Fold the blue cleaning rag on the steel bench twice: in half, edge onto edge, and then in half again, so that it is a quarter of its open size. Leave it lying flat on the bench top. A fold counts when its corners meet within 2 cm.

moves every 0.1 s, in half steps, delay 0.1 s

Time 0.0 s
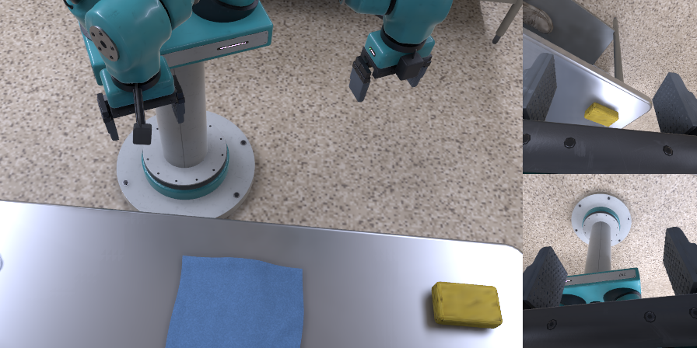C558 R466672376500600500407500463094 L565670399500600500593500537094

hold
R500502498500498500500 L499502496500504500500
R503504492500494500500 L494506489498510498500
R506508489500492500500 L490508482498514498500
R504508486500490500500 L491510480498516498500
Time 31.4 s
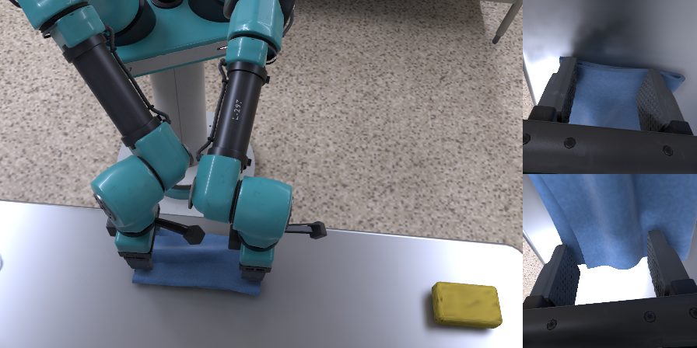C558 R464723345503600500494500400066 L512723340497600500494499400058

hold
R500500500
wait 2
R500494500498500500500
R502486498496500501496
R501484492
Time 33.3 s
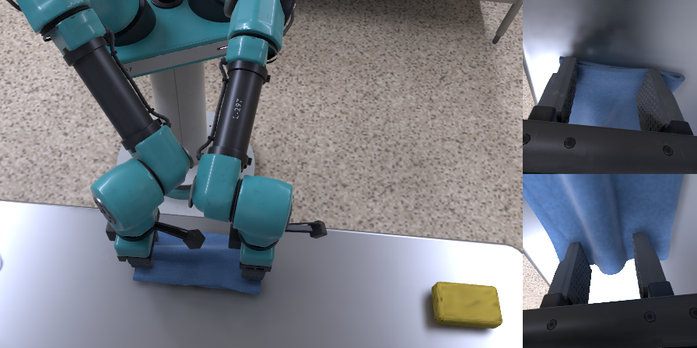C558 R464723342502600498494498400042 L512723340497600500494499400058

R500502500
R500502500500500500506
R500502502
R501504504500500500510
R501502506
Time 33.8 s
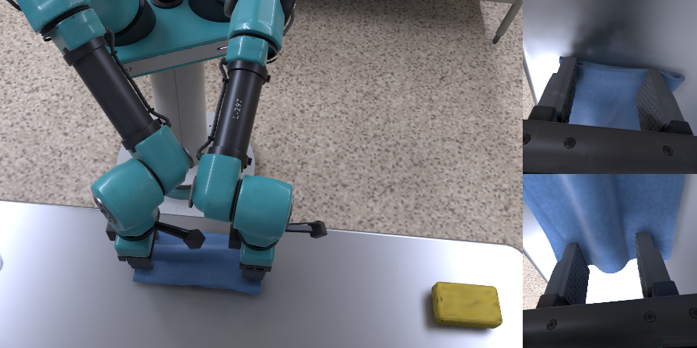C558 R464723342502600498494498400051 L512723340497600500494499400058

R501502506500500500505
R501504508
R501504508500500500505
R501502506
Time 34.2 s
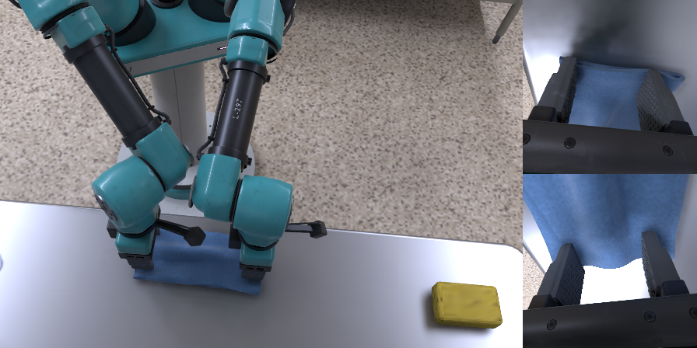C558 R464723344503600498494498400061 L512723340497600500494499400058

R499502506500500500505
R499502506
hold
hold
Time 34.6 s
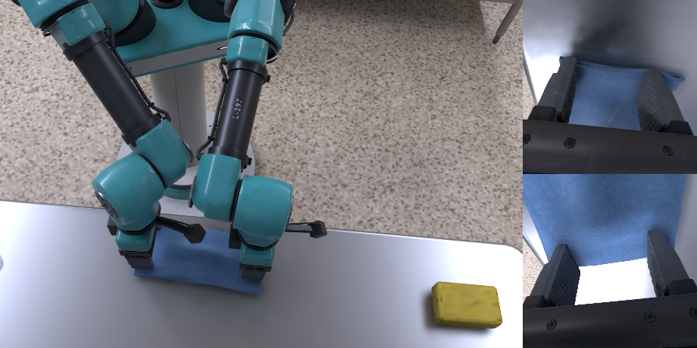C558 R464723345503600498494498400066 L512723340497600500494499400058

hold
R500498502 L502494502
R500492502 L502486502
R500486500502500500500 L502480502
R500482498504500501500 L501478504
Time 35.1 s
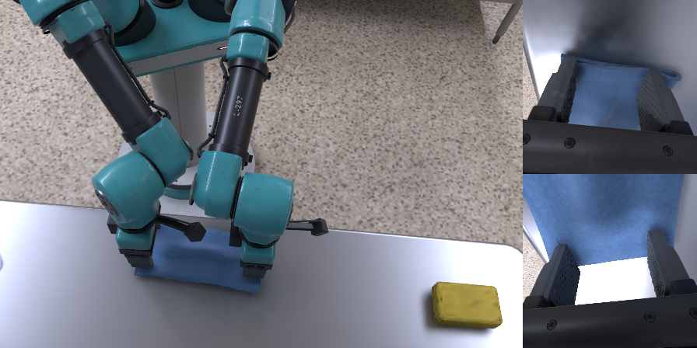C558 R464722345503600498494498400066 L513721340497600500494499400059

R501482496504500501500 L501476504
R499486494 L501478504
R499492494 L502480502
R499494494 L502482502
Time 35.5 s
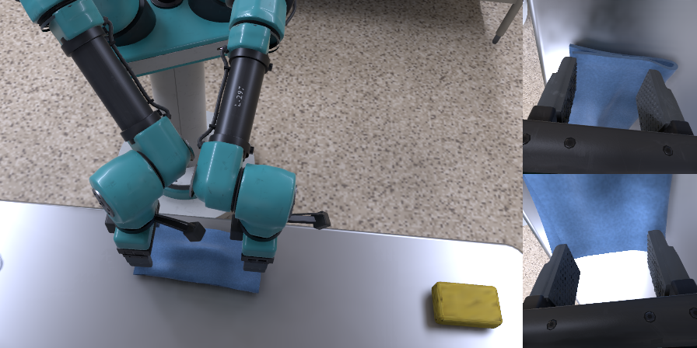C558 R464718344502600500494500400066 L513716341497600500494499400059

L502490500
hold
hold
hold
